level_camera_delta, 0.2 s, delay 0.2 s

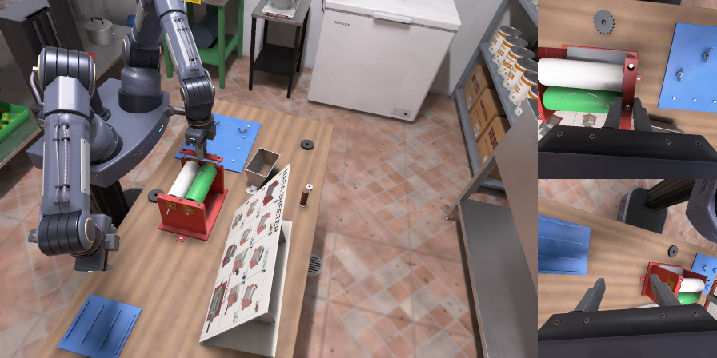R -306 728 427, -3 91 42, -7 -42 90, 72. L -145 761 793, 0 100 0, 23 0 97, 17. Base. Camera 933, 6 73 68, 100 -8 0

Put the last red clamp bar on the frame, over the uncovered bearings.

R500500500 L501508501500500500483
